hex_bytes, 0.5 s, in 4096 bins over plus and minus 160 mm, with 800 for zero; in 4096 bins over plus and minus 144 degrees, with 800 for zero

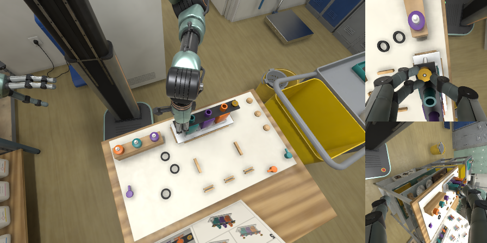R -433 496 294, 74 65 16, 65 -76 10, 126, tips 0 -75 146, 12 74 147, -12 74 147. L 19 550 225, 1 100 0, -15 0 99, 13, tips 0 15 144, 12 -20 147, -12 -10 144. Base. Camera 692, 5 92 38, 100 -5 0

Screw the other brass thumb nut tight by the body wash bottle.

800800800800800800000800800800800800800800800800800800800800800800D8480093E89080068E88380075B82E800800800
